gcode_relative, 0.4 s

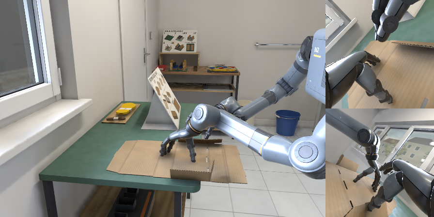R 516 -92 87, 48 52 -71, 47 53 71, 96, tips 16 -11 122, 29 106 123, 6 107 124, -18 107 121. L 596 2 16, 4 -1 -100, -91 41 -4, 96, tips 17 13 121, 29 -106 123, 6 -108 125, -18 -107 121. Base. Camera 514 920 489, 15 -94 -29, -99 -16 -1

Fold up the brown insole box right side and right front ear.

T1 G91 G1 X-3.1 Y-20.9 Z8.2
T1 M100 (thumb) 0.7 -1.6 -0.2
T2 G91 G1 X0.0 Y0.0 Z0.0 A0.0 B0.0 C0.0 S88.4
